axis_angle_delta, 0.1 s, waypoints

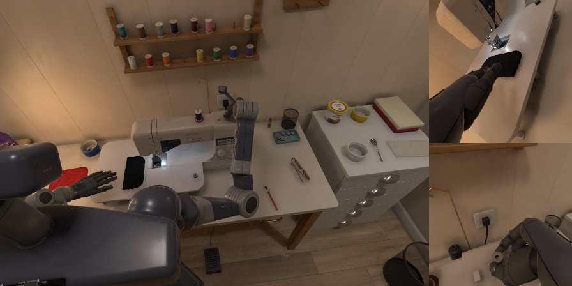R 553 -460 1060, 35 46 -82, 78 -63 -1, 5, tips 16 33 124, 16 61 125, 6 44 68, -10 42 61, -21 40 54. L 363 123 842, 15 -7 -99, -70 70 -15, 29, tips 56 -104 74, 27 -144 97, 4 -153 101, -18 -145 98, -40 -123 85. Base. Camera -173 -343 1749, 64 -5 -77, -12 -99 -4

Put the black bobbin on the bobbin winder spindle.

right position: 0.0 0.0 0.1; gripper: 0.0; thumb: 0.0 0.3 -0.1; index: 0.0 -0.3 -0.1; middle: 0.1 0.0 -0.1; ring: 0.0 0.0 0.0; little: 0.0 0.0 0.0
left position: 0.0 0.1 0.0; rotation: 0.29 0.15 0.95 0.5; gripper: 2.9; thumb: 0.0 0.0 0.1; index: 0.0 0.1 0.1; middle: 0.0 0.0 0.0; ring: 0.0 0.0 0.0; little: 0.0 0.1 0.1
base: 0.0 0.0 0.0
